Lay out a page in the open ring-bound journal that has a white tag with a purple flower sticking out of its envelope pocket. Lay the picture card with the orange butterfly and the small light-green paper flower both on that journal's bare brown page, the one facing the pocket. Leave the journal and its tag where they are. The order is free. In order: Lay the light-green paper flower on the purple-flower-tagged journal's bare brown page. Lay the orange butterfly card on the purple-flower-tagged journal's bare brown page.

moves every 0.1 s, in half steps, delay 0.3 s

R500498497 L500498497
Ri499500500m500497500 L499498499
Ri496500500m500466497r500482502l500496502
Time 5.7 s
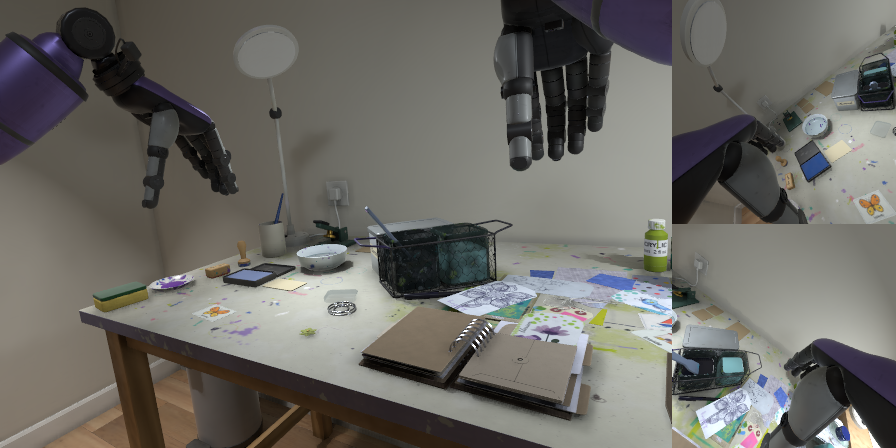C510 R576508410500600500556500583168t526482716i537682718m507683719r478684713l451681680e582511291 L423514471499600500444500417168t526518716i537318718m507317719r478316713l451319680e317512395

Ri493500499m501424474r501428488l503461511
Ri492500499m503409433r503399448l510408492 L497498497
Ri494501499m503439428r504420408l513398442
Rm503477453r504467430l508441422
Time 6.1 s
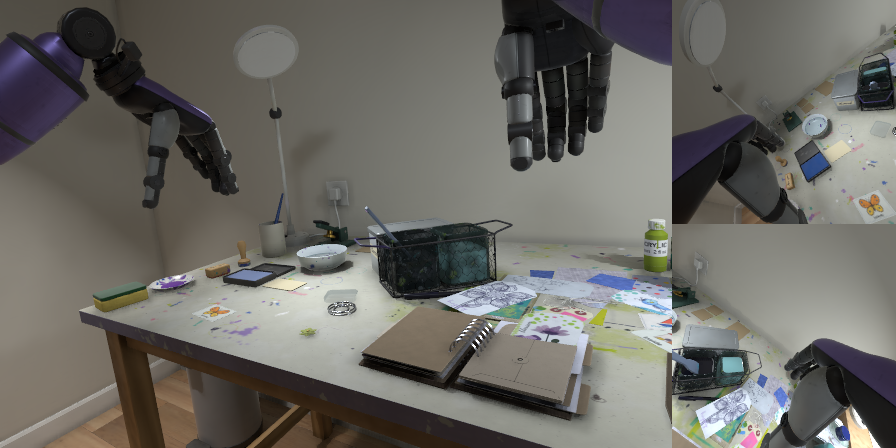C510 R576509410500600500556500583161t526482716i534682718m507656717r478668714l451675683e582511291 L423514471499600500444500417168t526518716i537318718m507317719r478316713l451319680e317512395

Ri499500500m501495483l501487444
Rm500499490l500501481
Rm500500492r500500496l501500496
R491500497t500505501i500488502r500501493l501502495
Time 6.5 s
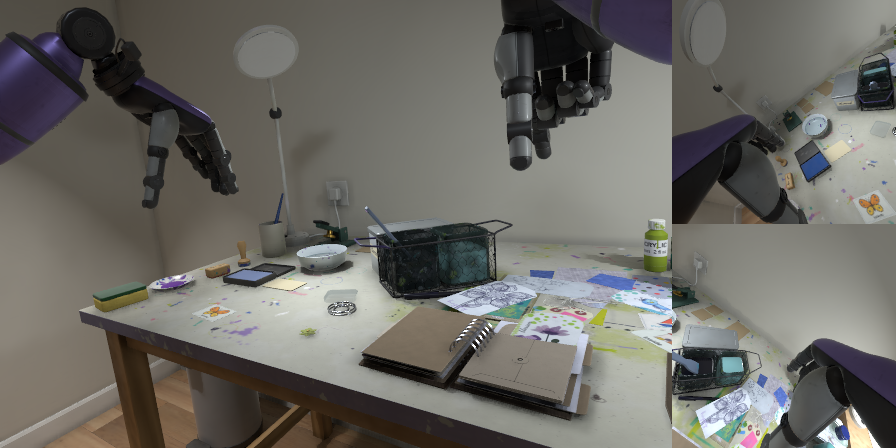C510 R576508410500600500556500583122t526481716i526683717m511576639r483569624l463566619e582511291 L422514471499600500444500417168t526518716i537318718m507317719r478316713l451319680e317512395

R470508496500496500500t500512501i500481502e516492493
R446518495501490499500t500513501i500484501e535484484
R425526491501486499500t500513500i500488500e542480480
R408532485501484501500t500513500i500488500e544476481
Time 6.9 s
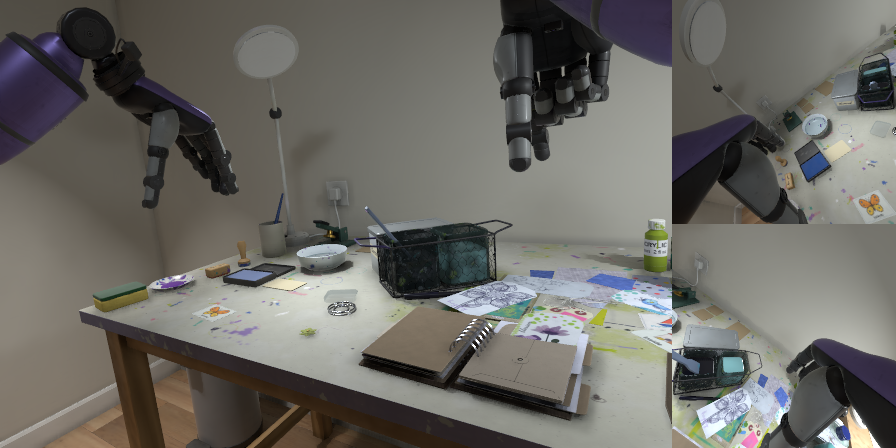C510 R575509410500600500555500583113t526485717i526673719m511576630r483570617l463568606e581511291 L423514471499600500444500417168t526518716i537318718m507317719r478316713l451319680e317512395

R401538484501484504500t500513500i500487500e541470484
R401542487501484504500t500513500i500488500e538464490
R401544487500482506500t500512500i500488500e534458494
R402544485499482507500t500511500i500488500e516478498
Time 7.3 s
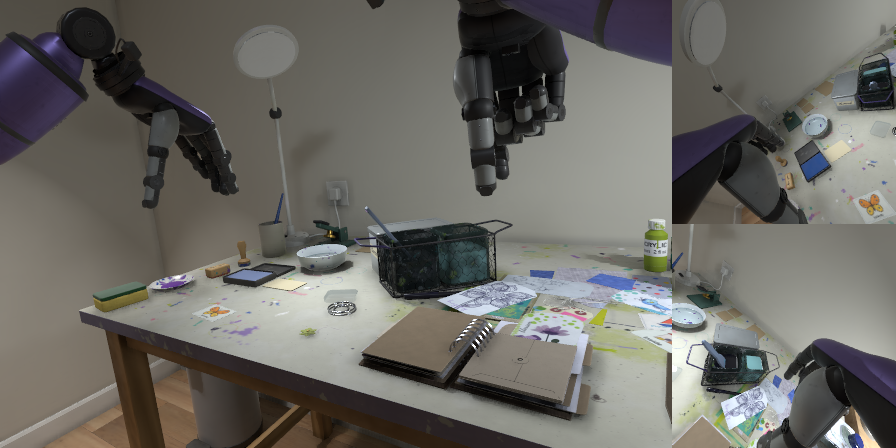C510 R558516408503600502547497588085t527504718i526654719m511576630r483570616l463568605e590507287 L422514471499600500444500417168t526518716i537318718m507317719r478316713l451319680e317512395

R408544488499482507500t500511500i500488500e492510503
R408548491500482506500t500510500i500488494e476532504
R409550492500482506500t500510500i501488486e470538504
R408550491501482504500t500510497i502488480e469538503
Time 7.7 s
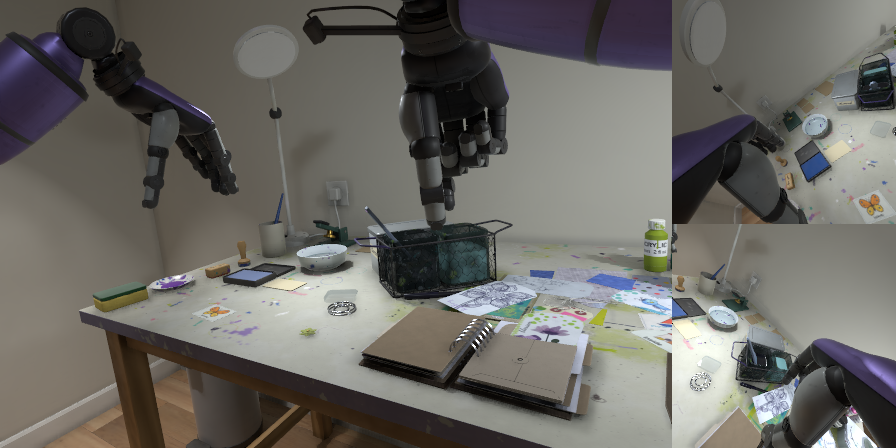C510 R537526406503600502536497593061t527520718i527637719m511576630r483570616l463568605e596499286 L422514471499600500444500417168t526518716i537318718m507317719r478316713l451319680e317512395

R409556489503482503500t500510491i502490486
R415564489503484503500t501509486i501497494
R419572488500484503500i500497499
R425570488501484501500t500505492i500496500
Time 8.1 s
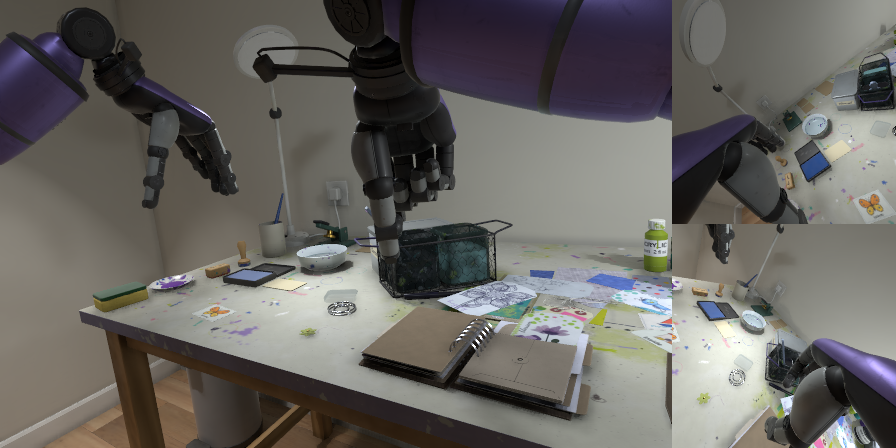C510 R518537404502600503524497597038t527534716i528619700m511576630r483570616l463568605e591505288 L422514471499600500444500417168t526518716i537318718m507317719r478316713l451319680e317512395

R438560489503486503500t501509495i500499500e484534487
R452550492503490503500t500508498i501493497m500500498r500500497l500500497
R469536495503492503500t500499499i500498500m500501501r500500499l501500500
R477526497t501500496l500500501
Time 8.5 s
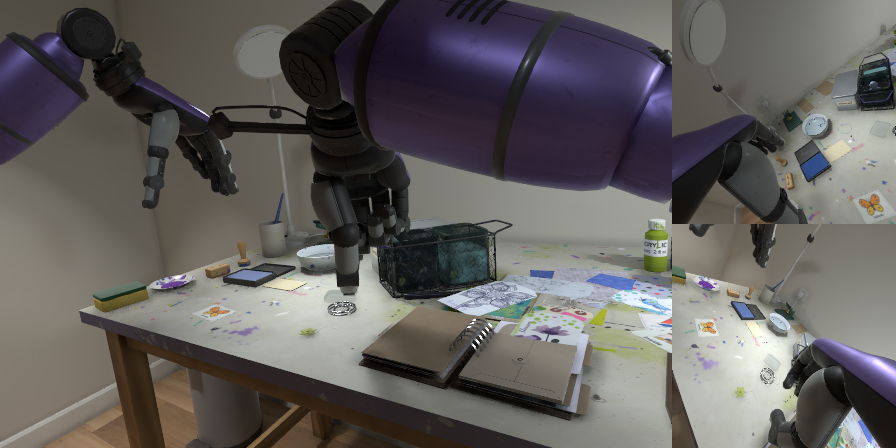C510 R501552402502600503512497599026t528543701i529615698m511576629r483570616l463568605e583513288 L422514471499600500444500417168t526518716i537318718m507317719r478316713l451319680e317512395

R489512497t502502496r500500501
hold
R500498497501498501500t500504500l501500500
Rt500503500
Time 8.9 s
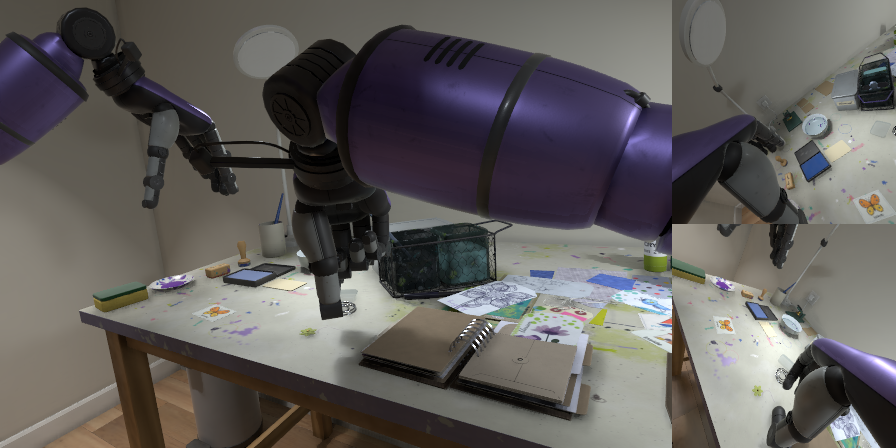C510 R494560402501600504507496600022t529547697i529613698m511576630r483570615l463569604e581517287 L422514471499600500444500417168t526518716i537318718m507317719r478316713l451319680e317512395

hold
hold
hold
R497496497
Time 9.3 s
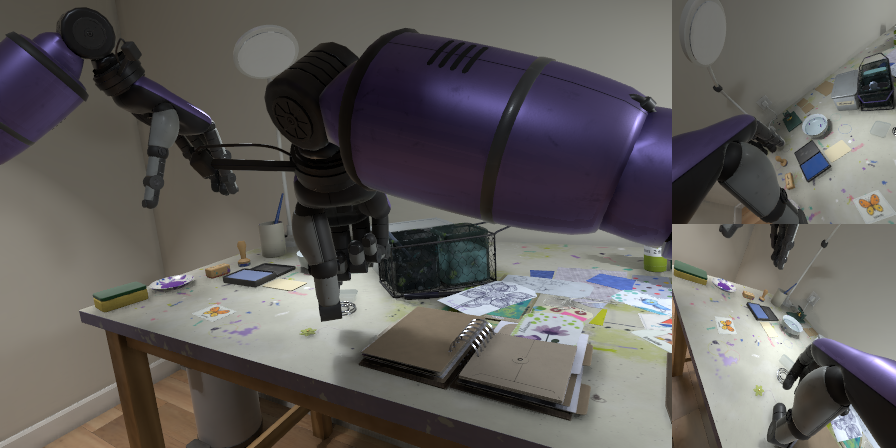C510 R494560402500600504506496600018t529551696i529614698m511576630r483570615l463569604e581518286 L422514471499600500444500417168t526518716i537318718m507317719r478316713l451319680e317512395

hold
hold
hold
R483504503
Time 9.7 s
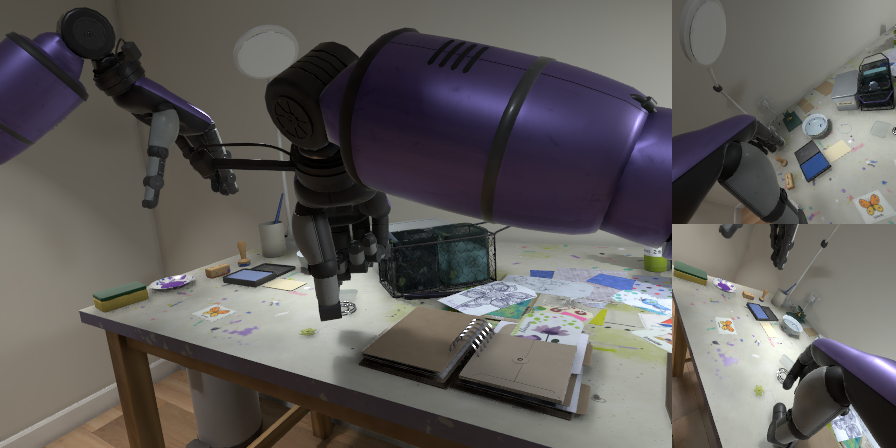C510 R494559402500600504506496600017t529551696i529614698m511576630r483570615l463569604e581518286 L422514471499600500444500417168t526518716i537318718m507317719r478316713l451319680e317512395

R466512509
R455522512
R456528510
R466530506
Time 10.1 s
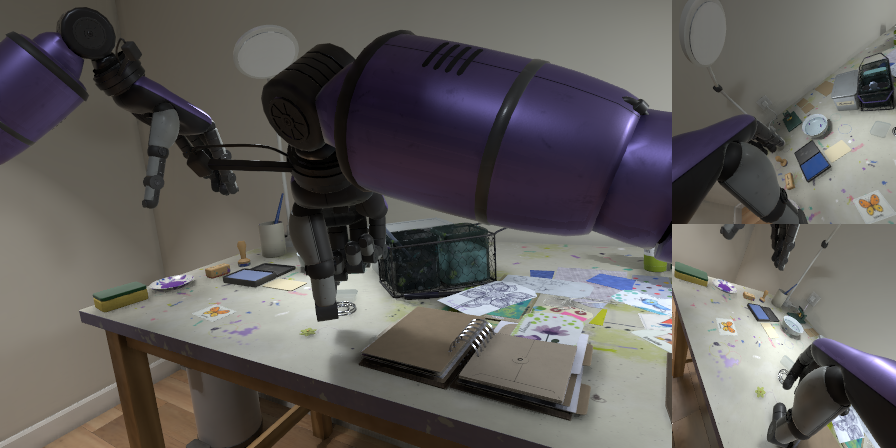C510 R492560402500600504506496600017t529551696i529614698m511576630r483570615l463569604e580518287 L423514471499600500444500417168t526518716i537318718m507317719r478316713l451319680e317512395

R477528503
R487524502e496510496
R494520500e501508493
R499514499e503508491
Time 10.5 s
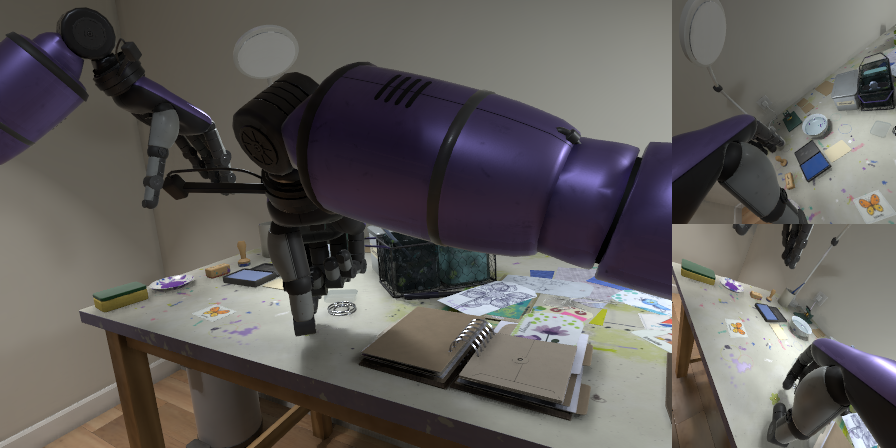C510 R484567405501600503506497600017t529551696i529614698m511576630r483570615l463569604e572520290 L422514471499600500444500417168t526518716i537318718m507317719r478316713l451319680e317512395

R500512497
R499506499
hold
hold
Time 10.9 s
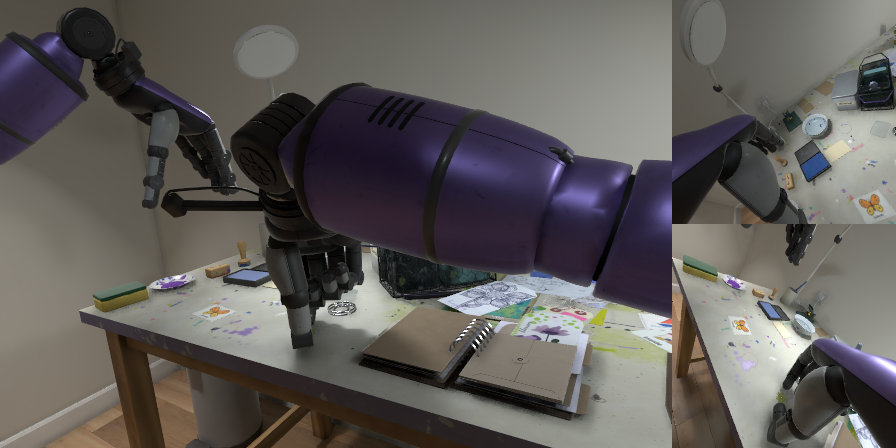C510 R483571405500600504506496600017t529551696i529614698m511576630r483570615l463569604e571522289 L422514471499600500444500417168t526518716i537318718m507317719r478316713l451319680e317512395

Rt500503500i501496500
Rt500504500i501495500
Ri500495500
Rt500503500i500495500
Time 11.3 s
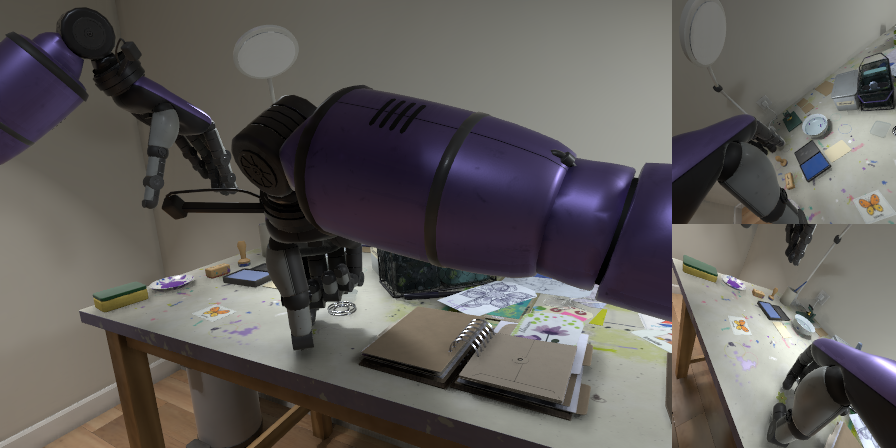C510 R483571405500600504506496600016t529552696i530613698m511576630r483570615l463569604e572522289 L422514471499600500444500417168t526518716i537318718m507317719r478316713l451319680e317512395

Ri500495500
R499504496t500503500i500495500
Rt500503500i500495500
Rt500503500i501495500
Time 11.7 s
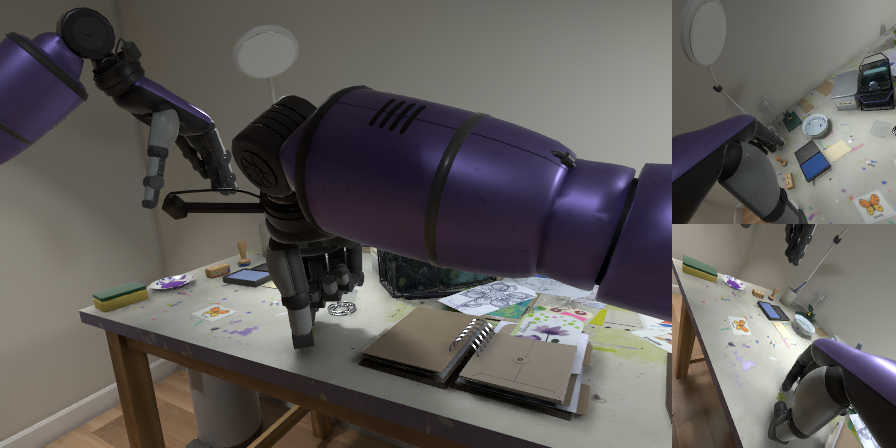C510 R483571405500600505506495600009t529556696i530607698m511576630r483570615l463569604e572523289 L422514471499600500444500417168t526518716i537318718m507317719r478316713l451319680e317512395

Rt500499500i500499500
Rt500501499i500498499m500500497r500501498l500500498
Rt500502498i500497498m500499494r500500495l501500495
Rt500504499i500496499r500500495
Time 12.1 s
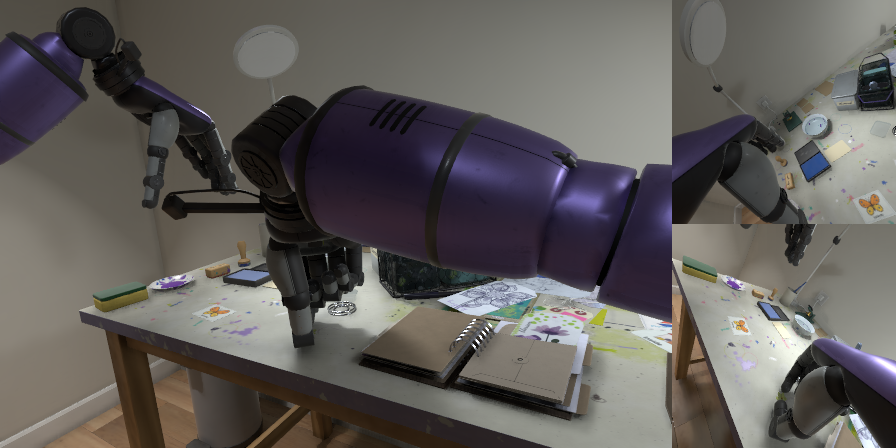C510 R483571405500600505506495600007t529557696i531605698m511576630r483570615l463569604e572523289 L422514471499600500444500417168t526518716i537318718m507317719r478316713l451319680e317512395

Rm500500494r500500495l501501496
R499502496m500500494r500501495l501501496
R499496496m500500495r500501495l501501496
R500488497m500500495r499501495l500501496
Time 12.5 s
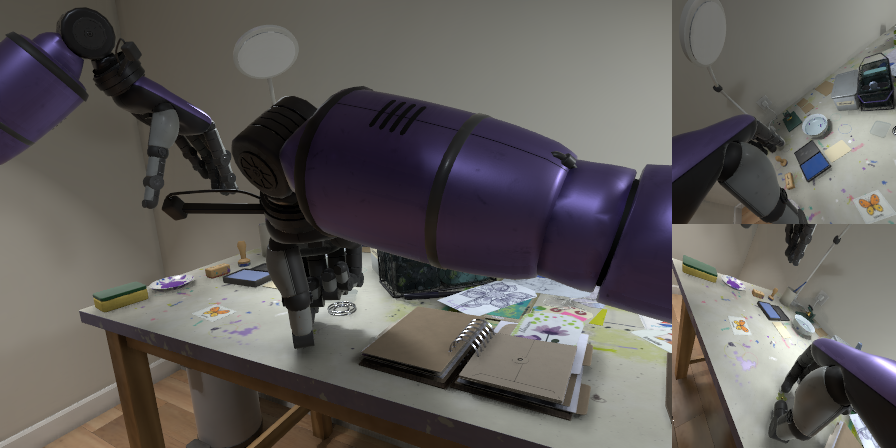C510 R483571405500600505506495600007t529557695i530604698m511576624r483570610l463569599e572523289 L422514471499600500444500417168t526518716i537318718m507317719r478316713l451319680e317512395

R499480499m500501495r499501496l500501496
R499474499
R503468497m500502497r500502498l500501498
R514462497
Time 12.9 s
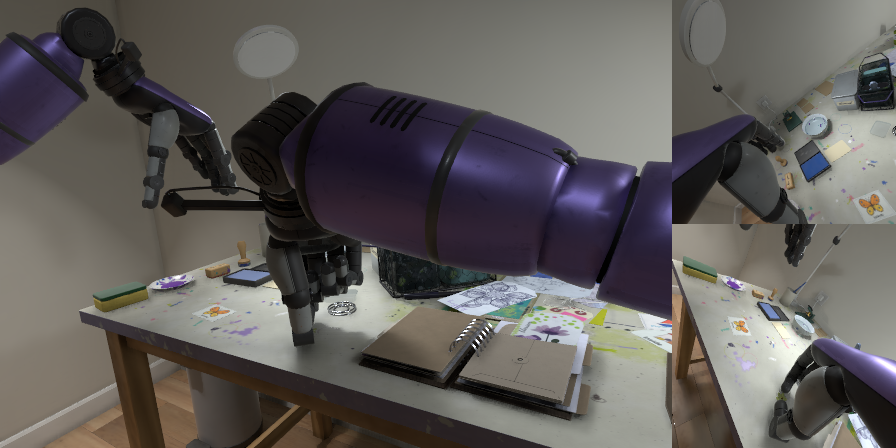C510 R483570405500600505506495600006t529558696i530604698m511576616r483571604l463571594e572522289 L423514471499600500444500417168t526518716i537318718m507317719r478316713l451319680e317512395

R527460496r499502498
R534464491e530480496
R527478493
hold
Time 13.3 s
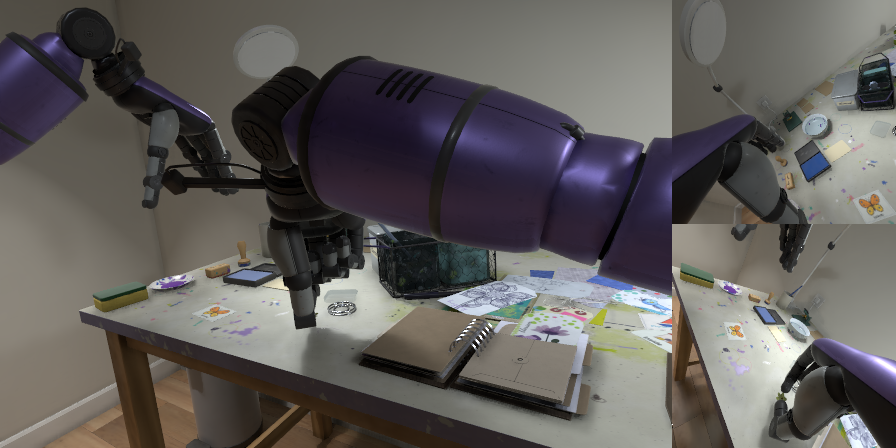C510 R485563405500600505506495600008t529558696i530604698m511578613r483573601l462572592e573520290 L422514471499600500444500417168t526518716i537318718m507317719r478316713l451319680e317512395

hold
hold
R530486496500506500500
R561476493500510500500
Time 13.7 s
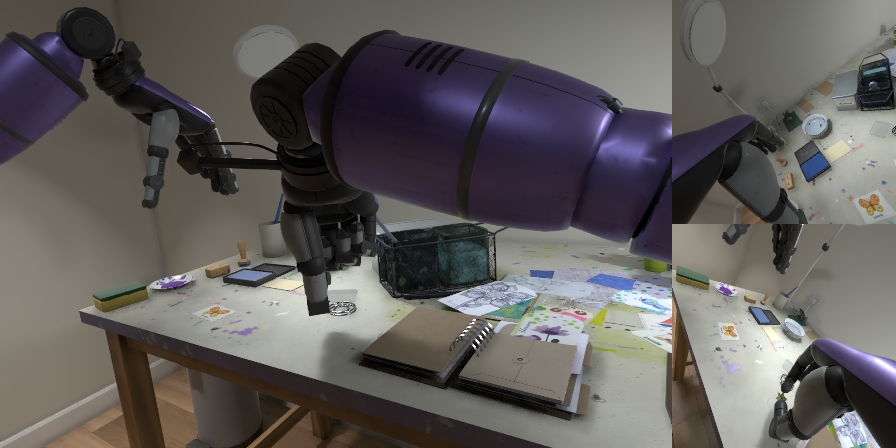C510 R490559404500600505506495600008t529558696i530604698m511578613r482573601l462572591e577517289 L423514471499600500444500417168t526518716i537318718m507317719r478316713l451319680e317512395

R581474490500512500500
R588484485499514499500e546492470
R590492485499514499500e546492467
R592498487497514500500e544496467
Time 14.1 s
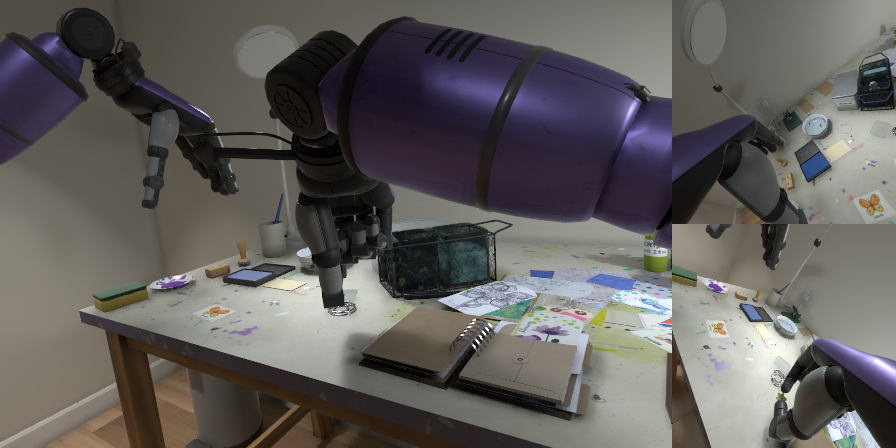C510 R498556403500600505511495599008t529558696i530604698m511578613r482573601l462572591e580517287 L423514471500600500444500417168t526518716i537318718m507317719r478316713l451319680e317512395

R593508488497514500500e539500466
R590518491499514499500e534504463
R576530491499514499500e524508467
R557536491500512497500
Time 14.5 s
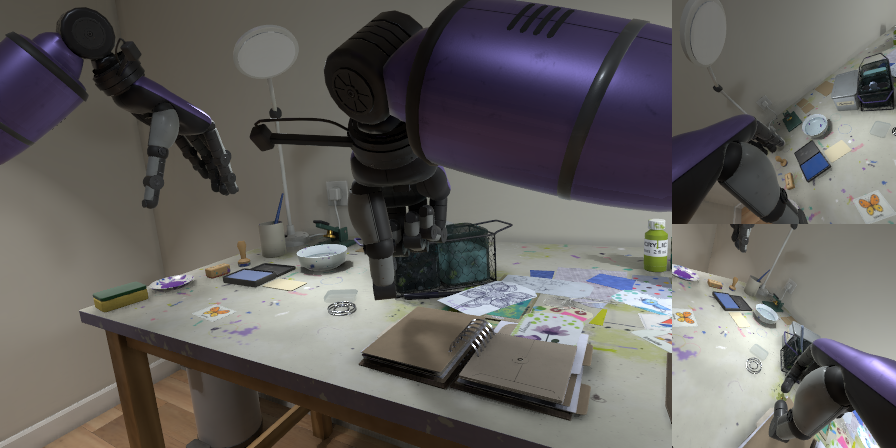C510 R518554401500600505522495597008t529558696i530604698m511578613r482573601l462572591e591516280 L423514471500600500444500417168t526518716i537318718m507317719r478316713l451319680e317512395

R535536493500508497500
R516530496500506497500
R504522496
R499514496
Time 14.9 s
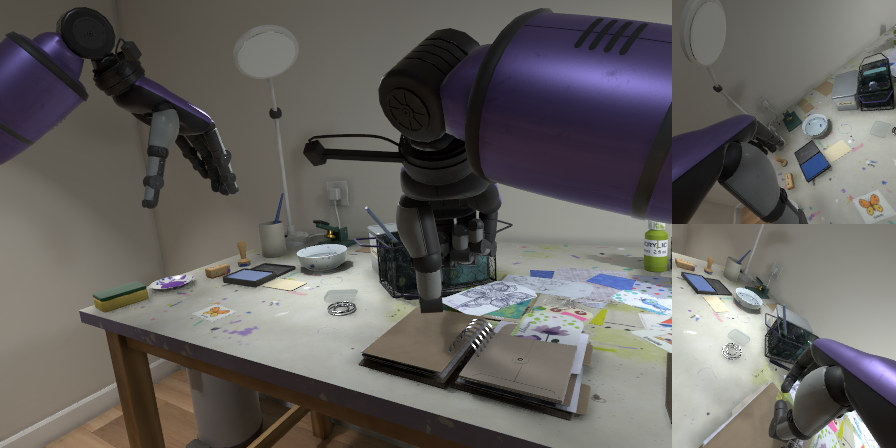C510 R533561399500600505530495595008t529558696i530604698m511578613r482573601l462572591e598518271 L423514471499600500444500417168t526518716i537318718m507317719r478316713l451319680e317512395

R499506499
hold
hold
hold
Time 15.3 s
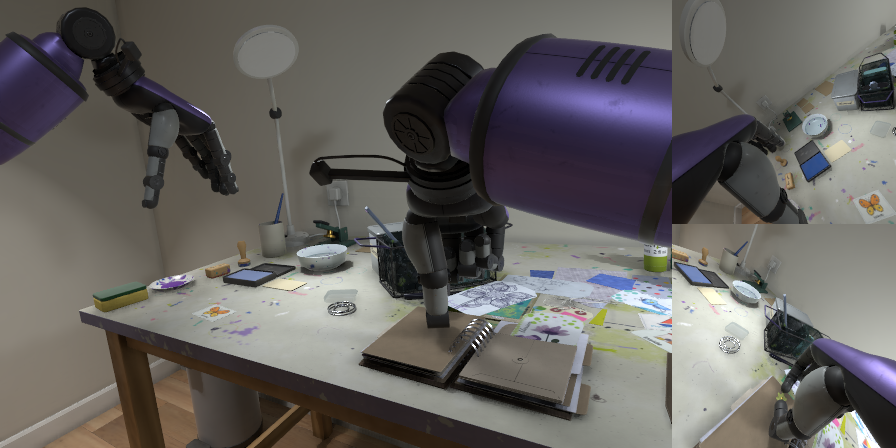C510 R535566399501600505532495595008t529558696i530604698m511578613r482573601l462572591e597520269 L422514471499600500444500417168t526518716i537318718m507317719r478316713l451319680e317512395

Rt500502499i500498499
Rt499500500i500499500l500500501
Rt500498500i500502500l500500501
Rt500497500i499503500l501500500
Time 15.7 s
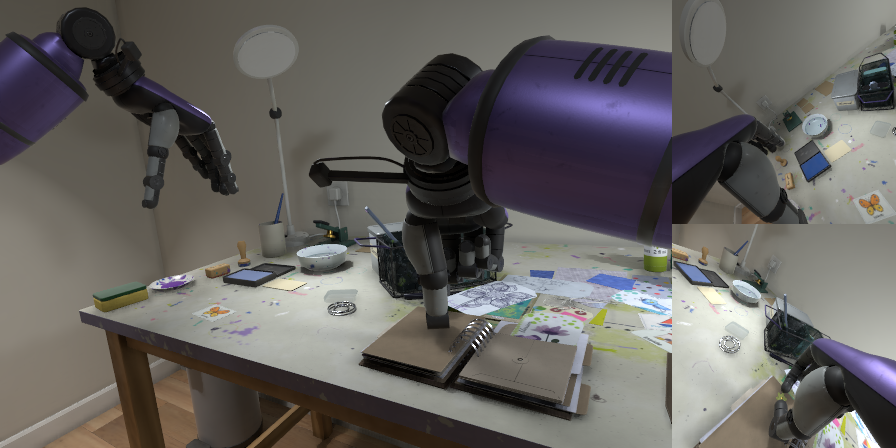C510 R535566399502600505532495595008t529558696i530604698m511578613r482573601l462572591e597520269 L423514471499600500444500417168t526518716i537318718m507317719r478316713l451319680e317512395

Rt500494500i499508500m500499504r500499503l501499502
Ri499507500m500499509r500498508l502497505
Rm500500510r500499507l501499504
Rt501499500m500499510r500500506l500499503
